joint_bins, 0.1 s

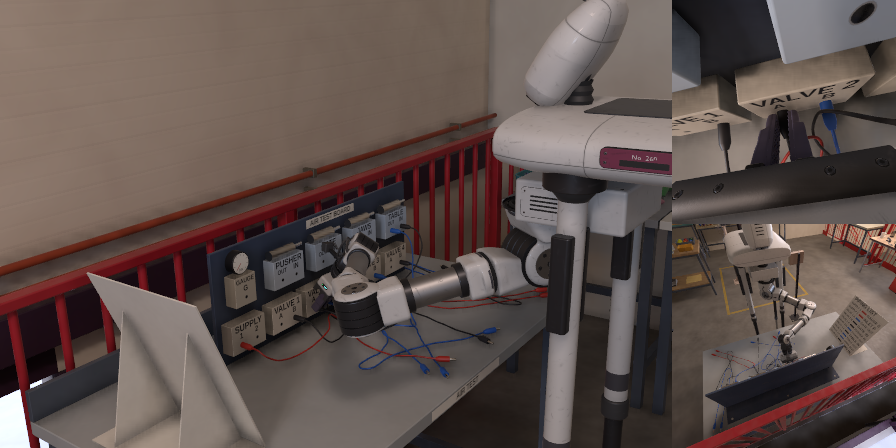R joints -55 78 94 114 137 73 -65, 826 -24 65, 63 1 -78, 1 -100 0, 12. Torso joints 655. Base. Camera -361 1349 824, 61 -74 -29, -78 -62 -4

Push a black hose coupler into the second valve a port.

128 128 128 128 128 128 128 61 128 128 128 128
